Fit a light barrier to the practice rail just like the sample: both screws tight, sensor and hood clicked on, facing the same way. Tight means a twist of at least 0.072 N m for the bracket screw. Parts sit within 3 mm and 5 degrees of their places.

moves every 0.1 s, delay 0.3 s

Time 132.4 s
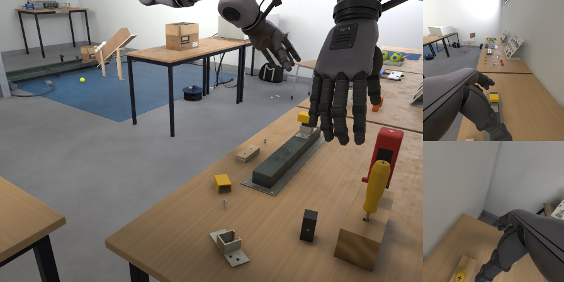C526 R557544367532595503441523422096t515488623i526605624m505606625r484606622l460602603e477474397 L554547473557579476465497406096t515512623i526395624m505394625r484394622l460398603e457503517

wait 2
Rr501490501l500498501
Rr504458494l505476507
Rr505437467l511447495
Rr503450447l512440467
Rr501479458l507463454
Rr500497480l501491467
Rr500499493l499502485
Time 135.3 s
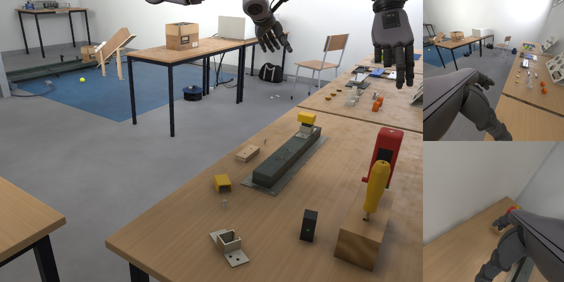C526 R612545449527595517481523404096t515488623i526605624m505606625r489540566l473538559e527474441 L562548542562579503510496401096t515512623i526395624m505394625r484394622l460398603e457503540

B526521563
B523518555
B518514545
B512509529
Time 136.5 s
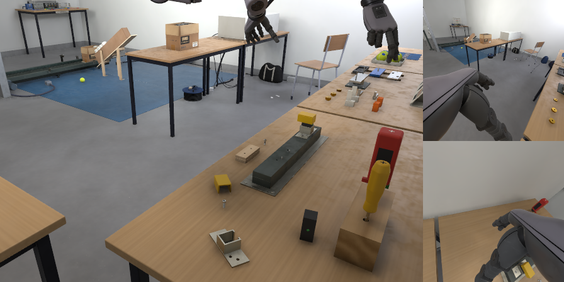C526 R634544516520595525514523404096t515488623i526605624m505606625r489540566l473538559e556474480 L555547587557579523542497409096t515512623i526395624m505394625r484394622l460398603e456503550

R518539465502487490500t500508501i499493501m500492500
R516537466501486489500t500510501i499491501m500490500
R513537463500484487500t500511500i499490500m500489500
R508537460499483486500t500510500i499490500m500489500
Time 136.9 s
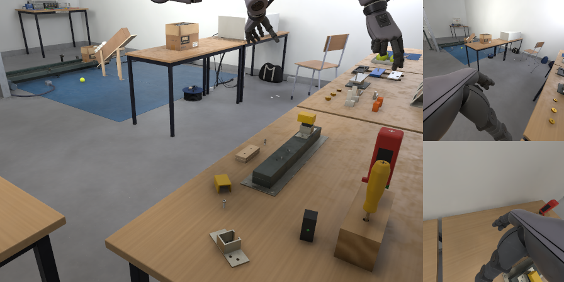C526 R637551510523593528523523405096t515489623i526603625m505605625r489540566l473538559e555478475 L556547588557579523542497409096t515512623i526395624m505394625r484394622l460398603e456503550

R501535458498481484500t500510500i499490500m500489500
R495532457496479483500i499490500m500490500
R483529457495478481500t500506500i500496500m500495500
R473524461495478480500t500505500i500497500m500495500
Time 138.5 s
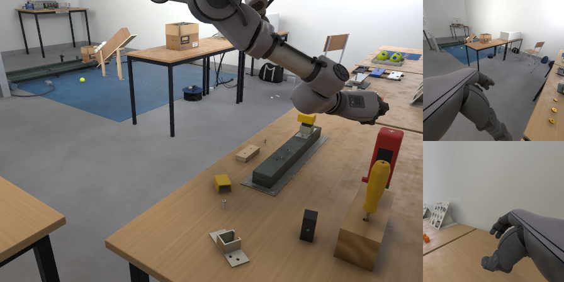C526 R602578462544564563589463475050t515514624i523579626m505579625r489541566l473537560e499505421 L556547588557579523542497409096t515512623i526395624m505394625r484394622l460398603e456503550

R461497468488471491500
R461498467488471493500
R461498466488471495500
R463498467489472497500
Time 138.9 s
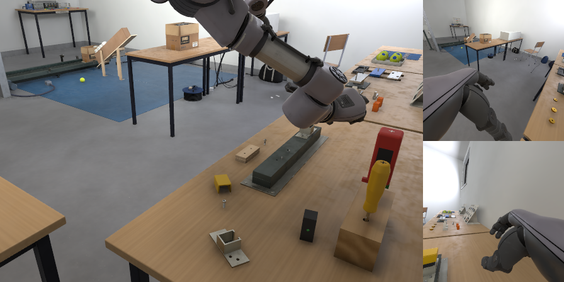C526 R583575450530569566583447518050t515514624i523579626m505579625r489541566l473537560e492500404 L555547588557579523542496409096t515512623i526395624m505394625r484394622l460398603e456503550

R463498466490472499500
R463498466490473501500
R464497467490474503500
R463496467490474504500
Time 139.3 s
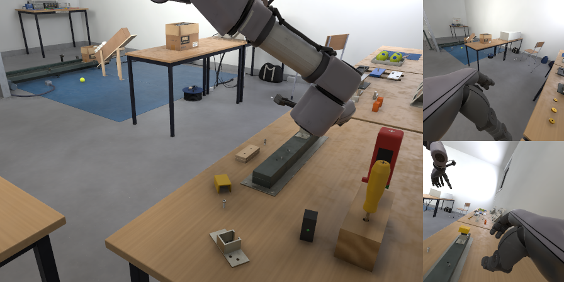C526 R565574435509579561562448559050t515514624i523579626m505579625r489541566l473537560e492492390 L556547588557579523542497409096t515512623i526395624m505394625r484394622l460398603e456503550

R464495466490475505500
R465493466490476506500
R466491465489475507500
R468490465489476508500
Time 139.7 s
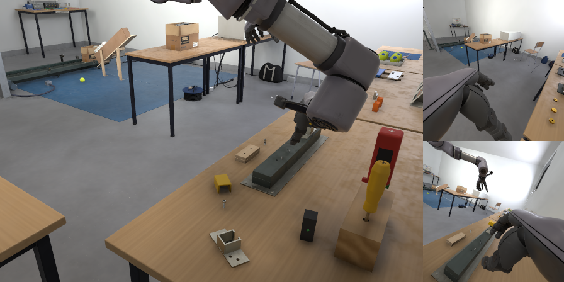C526 R547573420484587547533460586050t515514624i523579626m505579625r489541566l473537560e493485381 L556547588557579523542497409096t515512623i526395624m505394625r484394622l460398603e456503550

R469489465489477508500
R470486463488476509500
R472483462487476509500
R476481462486477509500
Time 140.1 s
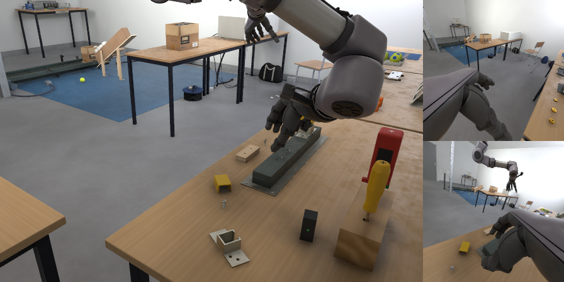C526 R531570404463590523503477597050t515514624i523579626m505579625r489541566l473537560e492480375 L556547588557579523542497409096t515512623i526395624m505394625r484394622l460398603e456503550

R478479462486477509500
R486484473489484507500
R495493490495494503500
hold
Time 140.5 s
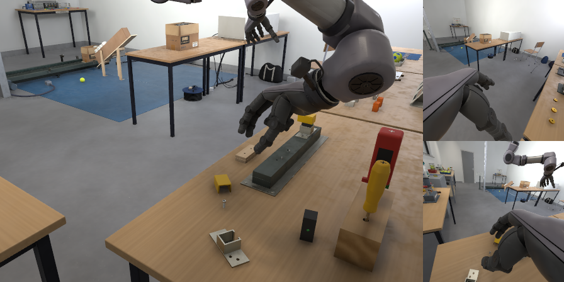C526 R518563387449586490471494595050t515514624i523579626m505579625r489541566l473537560e491474371 L556547588557579523542497409096t515512623i526395624m505394625r484394622l460398603e456503550

hold
hold
R500502500 L500502500
R500507500e500507501 L500506500e500506500
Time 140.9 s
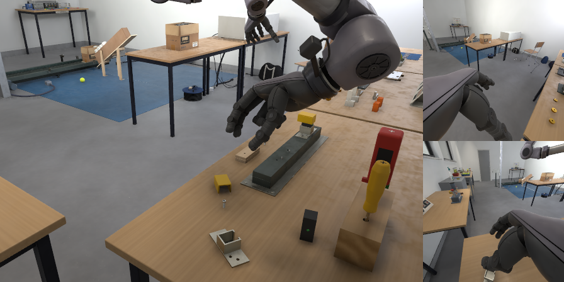C526 R514558379447581475457501590050t515514624i523579626m505579625r489541566l473537560e490472369 L556547588557579523542497409096t515512623i526395624m505394625r484394622l460398603e456503550

R500512500e500513500 L500512500e500513500
R500517500e500518500 L500517500e500518500
R500522500e500523503 L500522500e500520500
R500525501e500526505 L500525500e500521499
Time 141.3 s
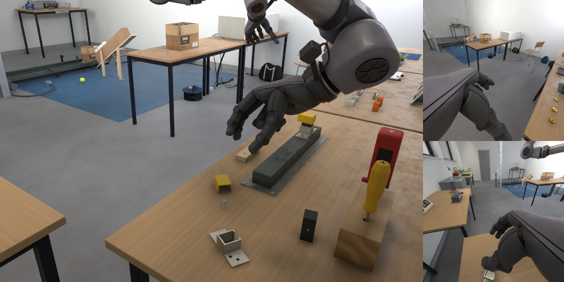C526 R514560379447581475457500590050t515514624i523579626m505579625r489541566l473537560e490474370 L556550588557579523542497409096t515512623i526395624m505394625r484394622l460398603e456504550

R500523500e500524503 L500523500e500520500
R500519499e500520500 L500519500e500520500
R500519500e500519499 L500519500e500520500
R500520500e500520500 L500520500e500520500
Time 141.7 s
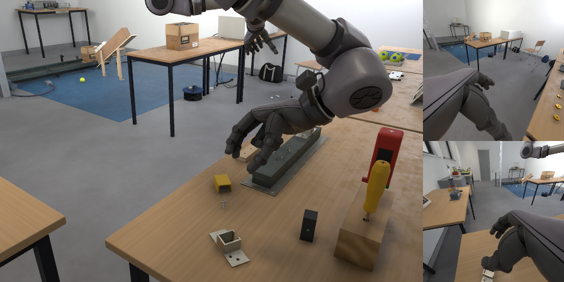C526 R514570379447581475457500590050t515514624i523579626m505579625r489541566l473537560e490483371 L556560588557579524542497409096t515512623i526395624m505394625r484394622l460398603e456513550

R500521500e500521501 L500521500e500520500
R500519500e500519500 L500519500e500520500
R500519500e500520500 L500519500e500520500
R500519500e500519499 L500519500e500520500
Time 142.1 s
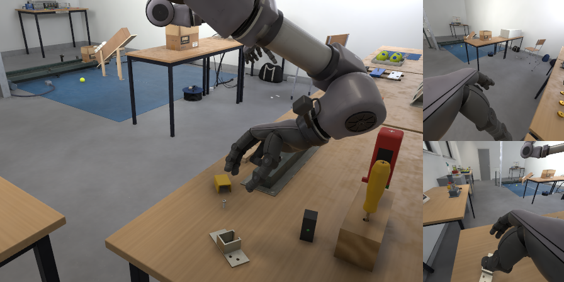C526 R514579379447581475457500590050t515514624i523579626m505579625r489541566l473537560e490492371 L556568588557579524542497409096t515512623i526395624m505394625r484394622l460398603e456521550

R500519500e500519499 L500519500e500520500
R500519500e500520499 L500519500e499520500
R500520500e500521500 L500521500e500520500
R500520500e500520501 L499520500e500519500
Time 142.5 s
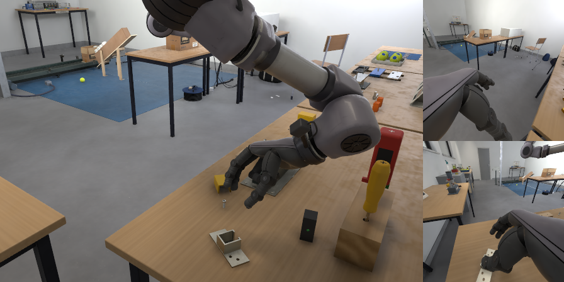C526 R514588379447581475457500590050t515514624i523579626m505579625r489541566l473537560e490501371 L556577588557579524542497409096t515512623i526395624m505394625r484394622l460398603e457530550

R500519500e500520500 L500519500e500519500
R500519500e500520500 L500519500e500520500
R500518500e500519499 L500518500e500520500
R500514500e501514496 L500514500e499519501
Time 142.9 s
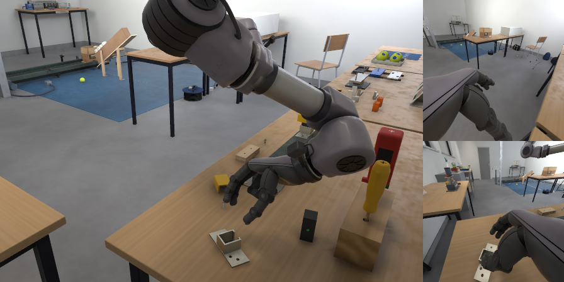C526 R514597379447581475457500590050t515514624i523579626m505579625r489541566l473537560e490510371 L555586588557579524542497409096t515512623i526395624m505394625r484394622l460398603e456539550

R500510500e501509494 L500510500e499516501
L500504500
hold
hold
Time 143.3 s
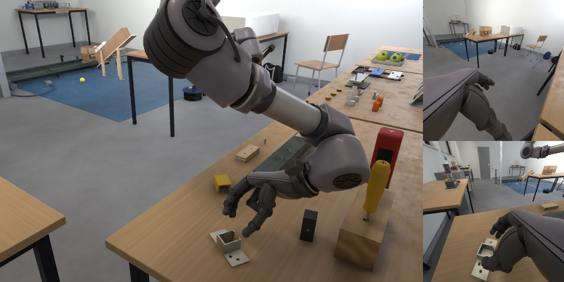C526 R514604379447581474457500590050t515514624i523579626m505579625r489541566l473537560e490517370 L555593588557579523542497409096t515512623i526395624m505394625r484394622l460398603e456547550

hold
hold
R497508499501499500500
R493516497
R492518498
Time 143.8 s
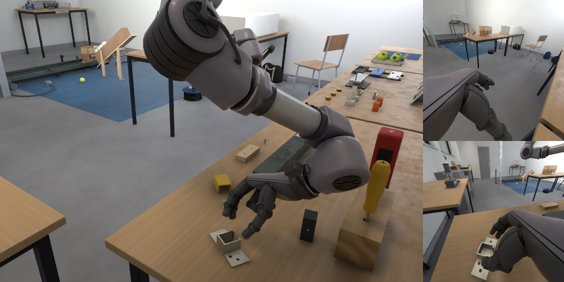C526 R514604379447581475457500590050t515514624i523579626m505579625r489541566l473537560e490518369 L555593588557579523542497409096t515512623i526395624m505394625r484394622l460398603e456549550

R493515498t500503500i500498500m500498500
R495511498t500506500i500495500m500495500
R497508498i500495500
R498505499t500505500i499494500m500495500
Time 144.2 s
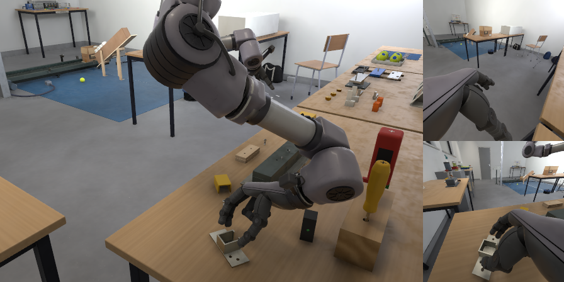C526 R512609378447581475457499590050t515514624i523579626m505579625r489541566l473537560e489523373 L555593588557579524542497409096t515512623i526395624m505394625r484394622l460398603e456549550

Rt500504500i499494500m500495500
Rt500504500i499494500m500495500
Rt500504500i499493500m500495500
Rt500504500i500498499m500495500
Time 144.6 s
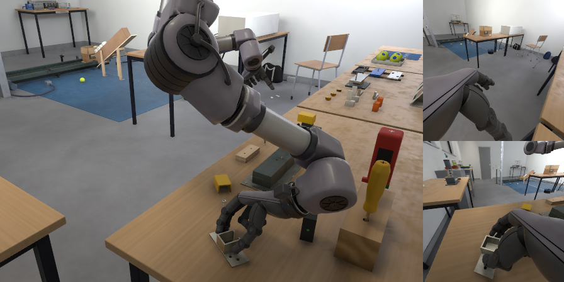C526 R510613377447581475457500590039t515520624i523574626m505574625r489541566l473537560e488526376 L556593588557579524542497409096t515512623i526395624m505394625r484394622l460398603e456549550

Rt500499500m500495500
Rt500510497i499493498m500496498r500500499l500500499
Rt501521494i499487497m500492496r500500497l500500497
R500500500t503530490i499484496m500489495
Rm500488495r500500497l500500497
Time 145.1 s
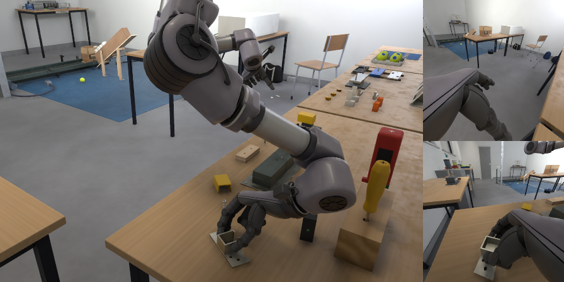C526 R510613378447581475457500590031t515523625i522569625m505568626r489541566l473537560e488526376 L556593588557579523542497409096t515512623i526395624m505394625r484394622l460398603e456549550

R500497500r500500497l500500498
R500485500t504528491l500500498
R500475499r500500497l500500498
R501480499
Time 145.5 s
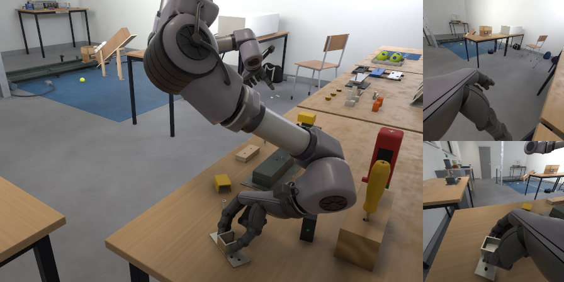C526 R510613377447581475457500590027t514525624i522567625m505567625r489541563l473537556e488526376 L556593588557579523542497409096t515512623i526395624m505394625r484394622l460398603e456549550

Rr500501497l500501498
hold
hold
R500499499r500501498l500501499
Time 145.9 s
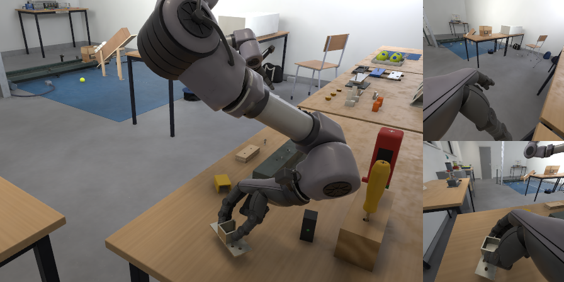C526 R511606377447581474456500590027t514525624i522567625m505567625r488541559l473537554e488517369 L556594587557579523542496409096t515512623i526395624m505394625r484394622l460398603e456549550

hold
B499502500
Rl500501499 B495509500
B490520499
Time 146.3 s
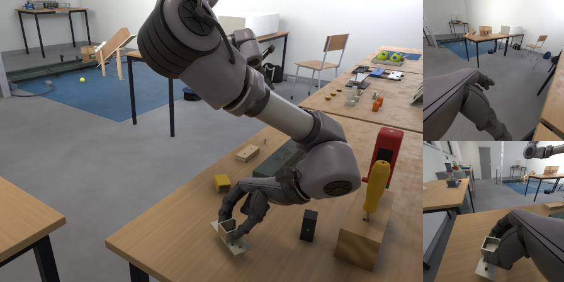C526 R511606377447581475457500590027t514525624i522567625m505567625r488542557l473539552e488517369 L556593588557579523542497409096t515512623i526395624m505394625r484394622l460398603e456549550

B485530499
B480539499
B477546499
B474552499
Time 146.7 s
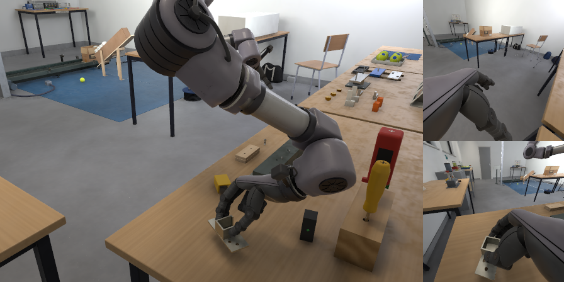C526 R508605380447581475457500590027t514525624i522567625m505567625r488542556l472540551e485517372 L553594590557579523542496409096t515512623i526395624m505394625r484394622l460398603e454549554

B472555499
B471558499
B471558499
B472555499
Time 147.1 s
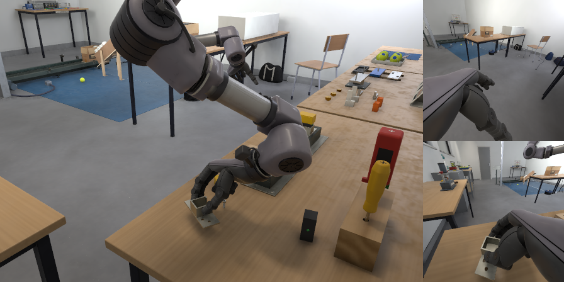C526 R494606398447581475457500590027t514525624i522567625m505567625r488542556l472540551e472517390 L540593608557579523542497409096t515512623i526395624m505394625r484394622l460398603e440549571

B475551498
Rt505528491r500501500 B477546498
B480539499
B485530500
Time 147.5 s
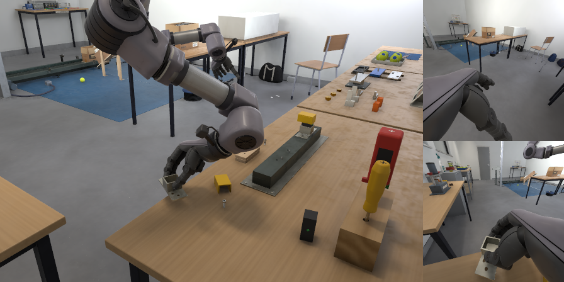C526 R476606421447581475457499590027t514525624i522567625m505567625r488542556l472540551e454517412 L523593631557579523541497409096t515512623i526395624m505394625r484394622l460398603e423549594

B490520500
B495510500
hold
hold
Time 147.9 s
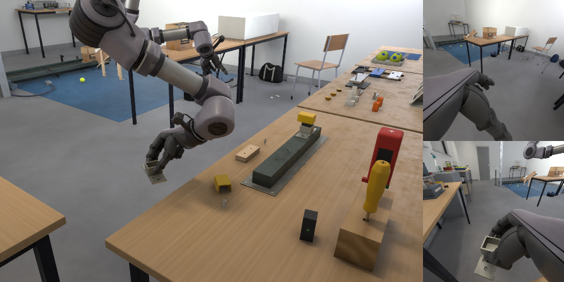C526 R464606437447581475457500591027t515525624i522567626m505567625r488543556l472540551e442517428 L511593647557579523541497409096t515512623i526395624m505394625r484394622l460398603e412549610

hold
hold
hold
hold
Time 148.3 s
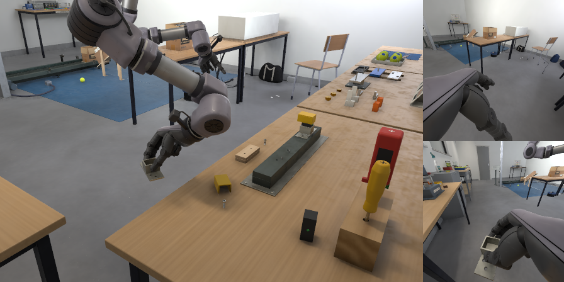C526 R463606439447581475457500590027t515525624i522567626m505567625r488543556l472540551e440517430 L510593648557579523541496409096t515512623i526395624m505394625r484394622l460398603e410549612

R501498500498501500500
R506489500488507501500
R512480500478514502500
R516483500473518502500
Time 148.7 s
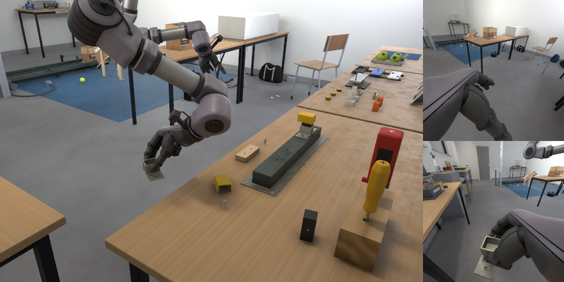C526 R463606439447581475458500591027t515525624i522567626m505567625r488543556l472540551e440517430 L510593648557579523541497409096t515512623i526395624m505394625r484394622l460398603e410549612

R517490501472520502500
R517494503472521501500
R517496503472521500500
R519497504472522498500
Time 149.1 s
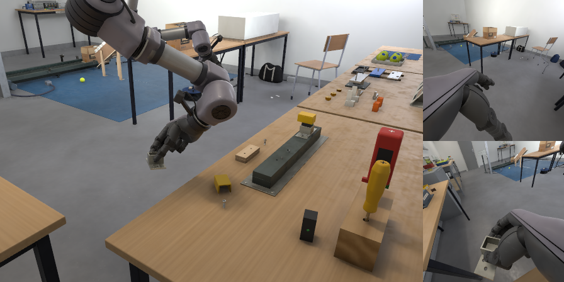C526 R467599438439571463474526593027t515525624i522567626m505567625r488543556l472540551e442511426 L510593648557579523541496409096t515512623i526395624m505394625r484394622l460398603e410549612

R519498504474522498500
R519498505474524497500
R519499505474524496500
R520499505475524495500
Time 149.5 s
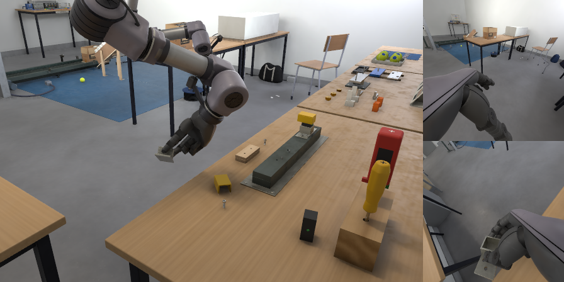C526 R474597439426554459503563578027t515525624i522567626m505567625r488543556l472540551e443515428 L510593649557579523541497409096t515512623i526395624m505394625r484394622l460398603e410549612

R521500506475525494500
R521500505476525493500
R521500506477525492500
R522500506478525491500
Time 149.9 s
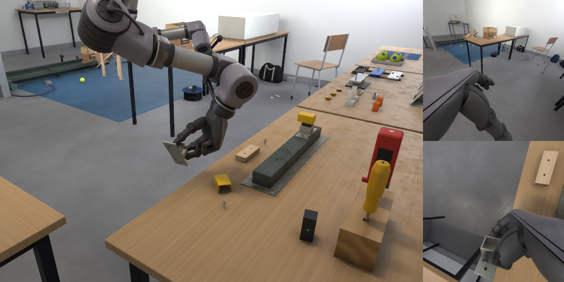C526 R482596442416544470530586542027t516525624i522567626m505567625r488543556l472540551e444522433 L510593649557579523541497409096t515512623i526395624m505394625r484394622l460398603e410549612

R522500506478525490500
R522500506479525489500
R523500506480525488500
R524499506480526487500
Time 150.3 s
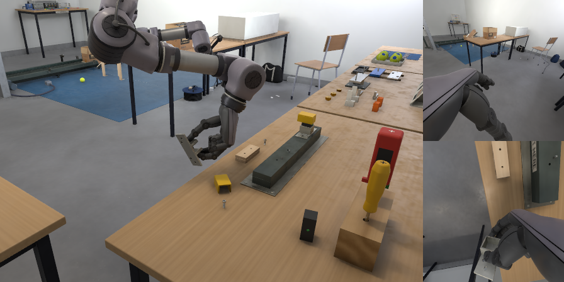C526 R492596445413547488548588495027t516525624i522567626m505567625r488543556l472540551e445529440 L510593649557579523541497409096t515512623i526395624m505394625r484394622l460398603e410549612

R524499506481526486500
R524499506482525485500
R525498506482526484500
R525497506483525484500
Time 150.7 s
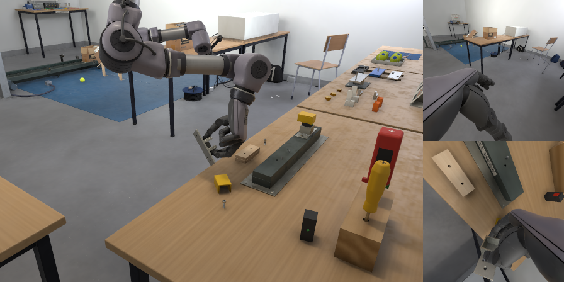C526 R503596448421561505551569449027t516525624i522567626m505567625r488543556l472540551e448537449 L510593649557579523541497409096t515512623i526395624m505394625r484394622l460398603e410549612

R525497506483525483500
R524497506484524481500
R525496506485524479500
R525495506486524479500
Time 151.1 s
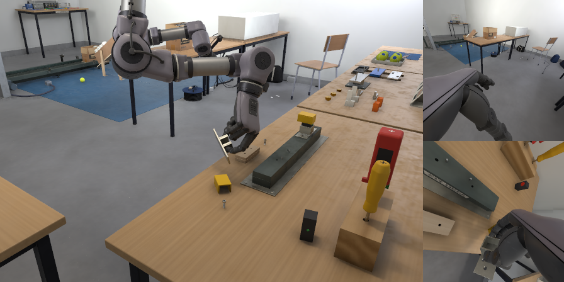C526 R514596451443581513537540416027t516525624i522567626m505567625r488543556l472540551e451544460 L510593649557579523541497409096t515512623i526395624m505394625r484394622l460398603e410549612

R525494507486524478500
R525494507487523477500t502527491i499484495
R524494508487523476500
R523495508488522475500
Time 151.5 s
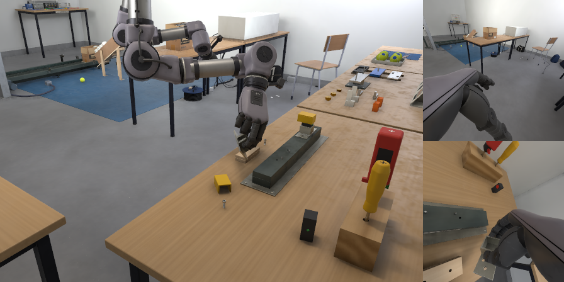C526 R527595454474596508509511401027t516525624i522567626m505567625r488543556l472540551e454549472 L510593648557579523541497409096t515512623i526395624m505394625r484394622l460398603e410549612

R524495508489521474500
R523497508490521474500
R522500509491520473500
R518513509492515477500
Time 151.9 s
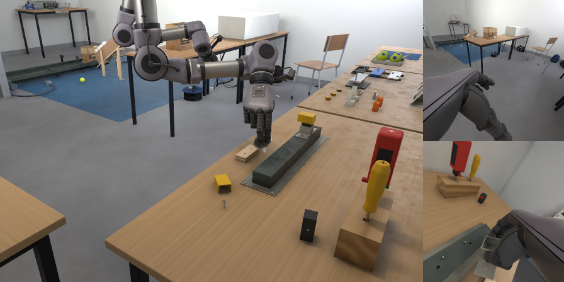C526 R539593456511599492475495403027t515525624i522567626m505567625r488543556l472540551e458552485 L510593649557579523541497409096t515512623i526395624m505394625r484394622l460398603e410549612

R512524507494511483500
R506517503497506490500
R502505500
hold
